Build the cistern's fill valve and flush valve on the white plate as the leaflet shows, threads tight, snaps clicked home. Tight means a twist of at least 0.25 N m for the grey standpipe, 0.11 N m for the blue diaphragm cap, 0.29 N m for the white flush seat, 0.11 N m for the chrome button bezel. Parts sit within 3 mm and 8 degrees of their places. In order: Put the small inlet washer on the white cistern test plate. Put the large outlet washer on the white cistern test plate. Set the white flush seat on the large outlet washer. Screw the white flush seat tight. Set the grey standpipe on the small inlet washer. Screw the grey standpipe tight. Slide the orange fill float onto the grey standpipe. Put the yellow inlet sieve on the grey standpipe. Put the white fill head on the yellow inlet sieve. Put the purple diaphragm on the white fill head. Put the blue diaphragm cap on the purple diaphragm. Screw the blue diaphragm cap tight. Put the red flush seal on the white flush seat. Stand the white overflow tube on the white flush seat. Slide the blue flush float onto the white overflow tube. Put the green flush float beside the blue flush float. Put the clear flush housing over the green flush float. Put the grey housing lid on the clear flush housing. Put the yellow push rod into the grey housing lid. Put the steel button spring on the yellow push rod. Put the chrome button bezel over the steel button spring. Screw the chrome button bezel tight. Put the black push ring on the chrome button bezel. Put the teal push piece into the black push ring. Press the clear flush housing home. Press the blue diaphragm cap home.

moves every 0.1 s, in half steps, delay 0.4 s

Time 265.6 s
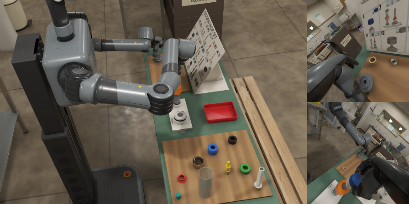C545 R508769568502600498477502597035t515522623i526573624m506574624r487541558e491708460 L484814668500600499460499408096t517513622i529394623m506393624r487459567e385761629

R504518495497576500500
R504518495497586500500t506524493
R505518494497590500500
R505518494497590500500
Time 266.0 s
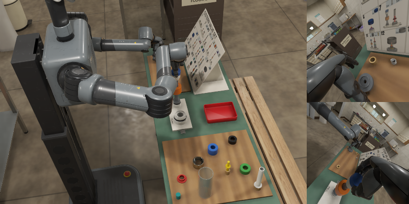C545 R508769568502600498511502599035t515522623i526573624m506574624r486542557e490708456 L484814668500600499460499408096t517513622i529394623m506393624r487459567e385761629

R504516492497590500500
R503516493497590500500
R503516493497586500500e502530565
R503510493497558500500e502514548
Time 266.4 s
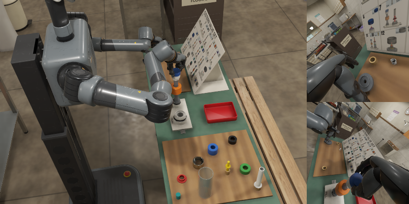C545 R508769568501600498561501579035t515522623i526573624m506573624r486542557e490714457 L484814668500600499460499408096t517513622i529394623m506393624r487459567e385761629

R503504493
R503502493
hold
hold
